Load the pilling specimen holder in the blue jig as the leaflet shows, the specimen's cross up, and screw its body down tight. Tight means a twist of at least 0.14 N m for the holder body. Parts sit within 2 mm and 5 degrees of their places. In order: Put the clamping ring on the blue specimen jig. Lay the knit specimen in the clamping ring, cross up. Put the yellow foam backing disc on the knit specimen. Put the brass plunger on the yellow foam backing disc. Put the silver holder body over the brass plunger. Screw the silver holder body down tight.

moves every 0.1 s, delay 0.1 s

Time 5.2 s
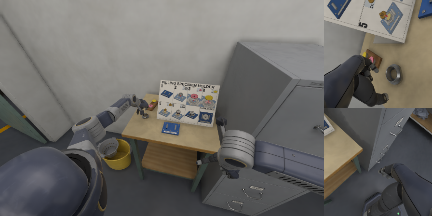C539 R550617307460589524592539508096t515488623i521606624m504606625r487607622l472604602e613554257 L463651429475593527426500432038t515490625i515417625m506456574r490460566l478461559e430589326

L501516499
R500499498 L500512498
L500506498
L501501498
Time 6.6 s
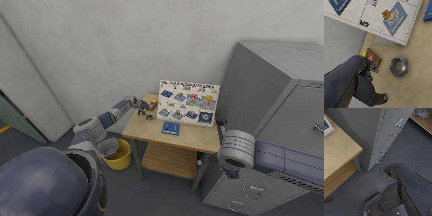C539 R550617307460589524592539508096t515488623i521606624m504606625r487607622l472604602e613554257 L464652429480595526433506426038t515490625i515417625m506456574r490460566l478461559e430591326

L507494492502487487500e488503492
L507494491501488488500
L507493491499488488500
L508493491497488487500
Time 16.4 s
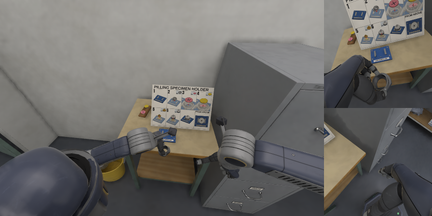C538 R551617308460588524592539508096t515488623i521606624m504606625r487607622l472604602e613555257 L503625331536593495510491401026t514481624i514426625m506455562r490457556l478458551e417610303

B539553451
B540555450
B540555450
B539554450
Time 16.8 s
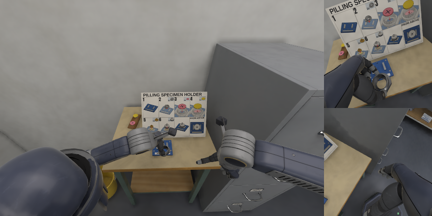C539 R551617308460589524592539508096t515488623i521606624m504606625r487607622l472604602e613554257 L503625330536593494509490401026t514481624i514426625m506455562r490457556l478458551e417610302

B537552453
B534548456
B530544460
B526538465
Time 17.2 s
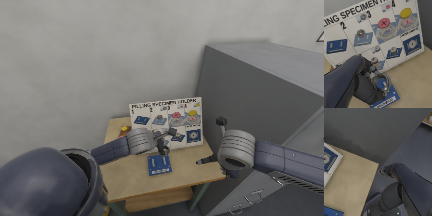C539 R551617307460589524592539508096t515488623i521606624m504606625r487607622l472604602e613554256 L503625330536593494509490401026t514481624i514426625m506455562r490457556l478458551e417610301

B522532472
B517524478
Lt502485497i503518496 B511517485
B506508492
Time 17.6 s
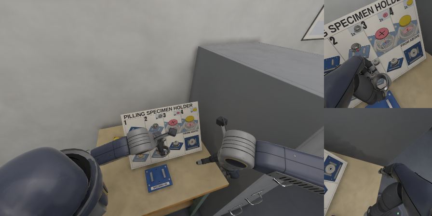C539 R551617307460589524592539508096t515488623i521606624m504606625r487607622l472604602e613554256 L503625329536593494509490401026t514481624i514426625m506455562r490457556l478458551e417610301

hold
hold
hold
hold
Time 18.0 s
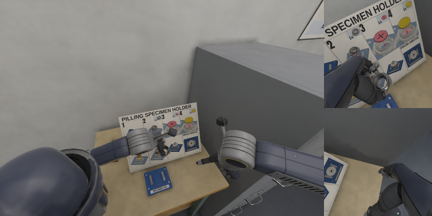C539 R550617307460588524592539508096t515488623i521606624m504606625r487607622l472604602e613554257 L503625330536593495509491401026t515481624i515426625m506455562r490457556l478458551e417610302

hold
hold
hold
hold
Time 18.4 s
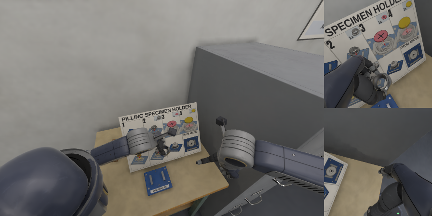C539 R550617307460589524592539508096t515488623i521606624m504606625r487607622l472604602e613554257 L503625330536593494509490401026t515481624i515426625m506455562r490457556l478458551e417610301

L499505493501498501500
L498513489502496502500
L498519484502493503500
L498523480502491505500
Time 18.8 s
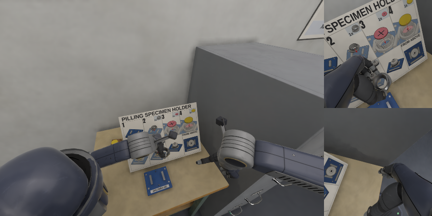C539 R550617307460589524592539508096t515488623i521606624m504606625r487607622l472604602e613554257 L503628328535594497512492401026t515481624i515426625m506455562r490457556l478458551e417612300

L495525476503492506500
L491525474503493506500e501502499
L486525475502494506500e497497500
L484525477501495506500
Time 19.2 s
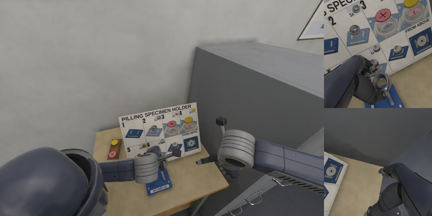C539 R550617307460589524592539508096t515488623i521606624m504606625r487607622l472604602e613554257 L500639319528596504525497403026t515481624i515426625m506455562r490457556l478458551e419614299

L486524482500496505500
L491521487500497504500
L496512492
hold
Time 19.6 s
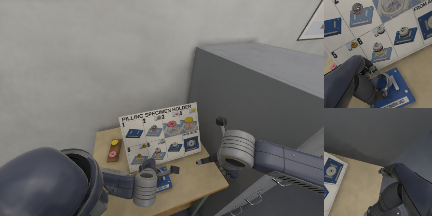C539 R550617307460589524592539508096t515488623i521606624m504606625r487607622l472604602e613554257 L494650312521598507531500405026t515481624i515426625m506455562r490457556l478458551e417613299

L500500499
hold
L500500499500501501500
L501502499500504501500
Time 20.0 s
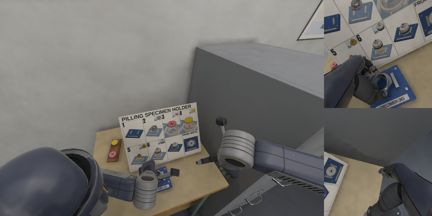C539 R550618307460589524592539508096t515488623i521606624m504606625r487607622l472604602e613554257 L494651311520598507531500405026t515481624i515426625m506455562r490457556l478458551e417613299

L502504500501507501500
L502506500501507501500
L501506499501505500500
L500503499501500500500
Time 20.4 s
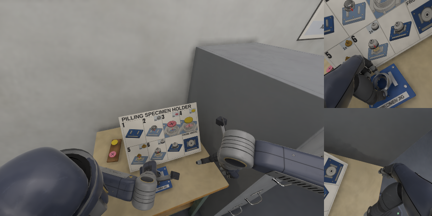C539 R550617307460589524592539508096t515488623i521606624m504606625r487607622l472604602e613554257 L495653311519598506523501403026t515481624i515426625m506455562r490457556l478458551e416611301

L499501499500497500500
L500502498
L501502498500500500500
L501503499500503500500
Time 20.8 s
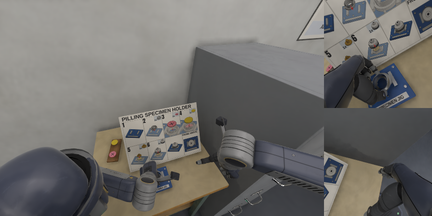C539 R550617307460589524592539508096t515488623i521606624m504606625r487607622l472604602e613555257 L495654311519598507525502403026t515481624i516426625m506455562r490457556l478458551e416611300

L501503499500506500500
L500504500500505500500
hold
L499505499500499501500
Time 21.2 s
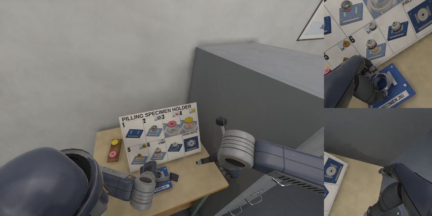C538 R550618308460589524592539508096t515488623i521606624m504606625r487607622l472604602e613555257 L495654312520598506519502402026t517482624i515427625m506455562r490457556l478458551e415608302

L499506499500497501500
hold
L500507499
hold
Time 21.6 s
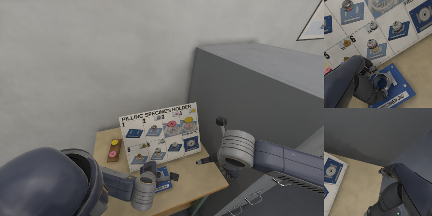C538 R550618308460588524592539508096t515488623i521606624m504606625r487607622l472604602e613555257 L495654312520598507521502402026t516482624i516427625m506455562r490457556l478458551e415609302

Lt500483497i501516496
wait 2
L499505499500502501500
L499503499500503501500
L499503499500500500500
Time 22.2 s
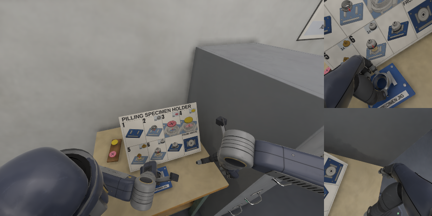C538 R550618308460588524592539508096t515488623i521606624m504606625r487607622l472604602e613555257 L495654312520598506519502402026t516481624i515426625m506455562r490457556l478458551e415609302

L498504499500496500500
L499504499
L500504499500501501500
L500505499500505501500
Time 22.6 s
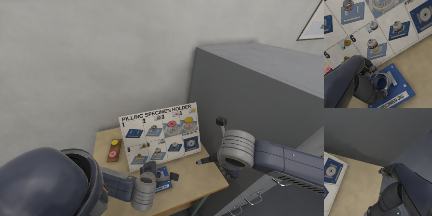C538 R550617308460588524592539508096t515488623i521606624m504606625r487607622l472604602e613555257 L495654312520598507522502402026t516481624i515426625m506455562r490457556l478458551e415610301

L500505500500507500500
L500505500500506500500
L499506500
L499506499500499501500t498484497i503516497
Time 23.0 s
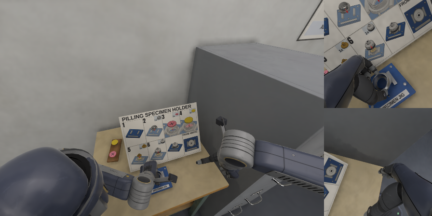C538 R550617308460589524592539509096t515488623i521606624m504606625r487607622l472604602e613555257 L495654312521598505514502401026t518482624i514426625m506455562r490457556l478458551e413606303

L499506498500496501500
L499506498500494501500t496484497
L500507498500493501500
L500507499499497501500
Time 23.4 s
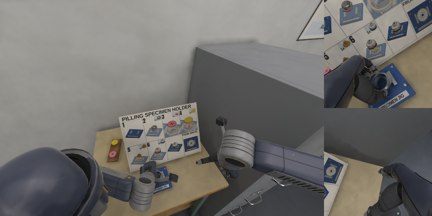C538 R550618308460588524592539508096t515488623i521606624m504606625r487607622l472604602e613555257 L495654312520598507520503402026t516481624i516426625m506455562r490457556l478458551e414608302

L500507499499501501500t501484498
L499508500500503501500
L499508499500504501500
hold
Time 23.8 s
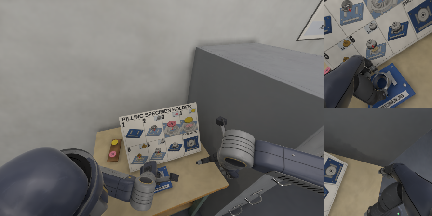C538 R550617308460588524592539509096t515488623i521606624m504606625r487607622l472604602e613555258 L495654312520598506519503402025t517481624i516426625m506455562r490457556l478458551e415609302

hold
L499506500499505500500
L499504500499509500500
L499504499500504500500
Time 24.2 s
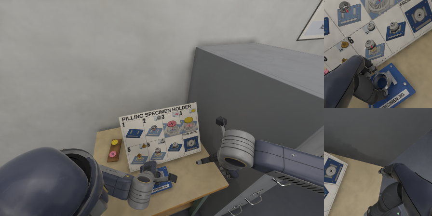C538 R550618308460588524592539508096t515488623i521606624m504606625r487607622l472604602e613555257 L495654312521598505513502401025t518481624i515426625m506455562r490457556l478458551e413606303

L499504498500497500500
hold
L500505498500502501500
L500505498500507501500
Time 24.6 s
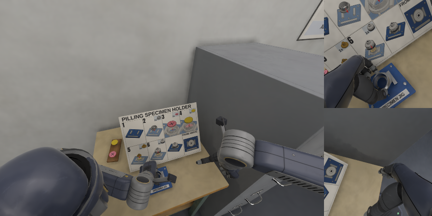C539 R550617308460588524592539508096t515488623i521606624m504606625r487607622l472604602e613555257 L495654311521598505513502401025t517480624i516425625m506455562r490457556l478458551e412605302

L501505500499509501500
L500505501499508501500
hold
L498506499500499500500t497484497
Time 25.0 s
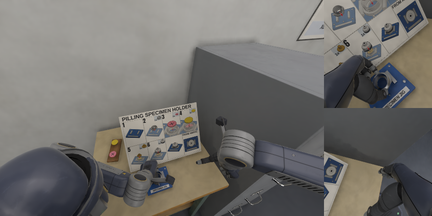C538 R550617308460589524592539509096t515488623i521606624m504606625r487607622l472604602e613555257 L495654312521598502502502400025t519481624i515426625m506455562r490457556l478458551e410600305

L498506498500494500500
L499506497500491501500
L499506497499492501500e511515498
L500507498
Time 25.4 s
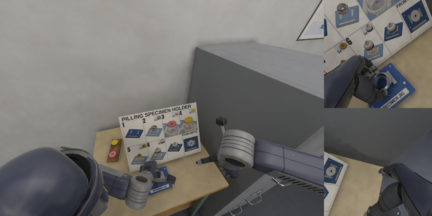C538 R550618308460588524592539508096t515488623i521606624m504606625r487607622l472604602e613555257 L495654311521598505511502401025t516480624i516425626m506455562r490457556l478458551e411604303

L500507500500501501500
L499507501500506501500
L498508501500509501500
L497508500500508501500
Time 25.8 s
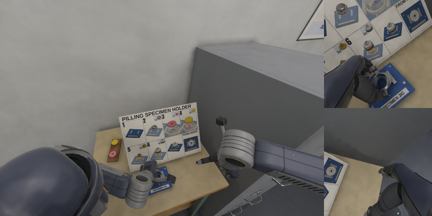C538 R550617308460588524592539509096t515488623i521606624m504606625r487607622l472604602e613555258 L495654312522598503507502400025t517480624i515425625m506455562r490457556l478458551e412603305

hold
L499508499499499501500
L500508499499495501500
L500508499499495501500
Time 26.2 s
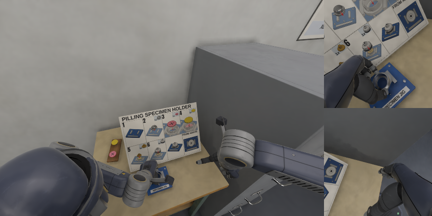C538 R550617308460588524592539508096t515488623i521606624m504606625r487607622l472604602e613555257 L495654312522598503505502400025t519481624i515426625m506455562r490457556l478458551e410599305

hold
hold
L499506499
L499504499
L498504499500496501500
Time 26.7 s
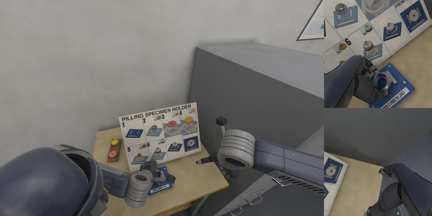C538 R550617308460588524592539508096t515488623i521606624m504606625r487607622l472604602e613555257 L495654312521598503508502400025t517480624i516425625m506455562r490457556l478458551e411602304

L497504498500493501500
L498504497
L500505497500501501500t500485497
L501505499500508500500
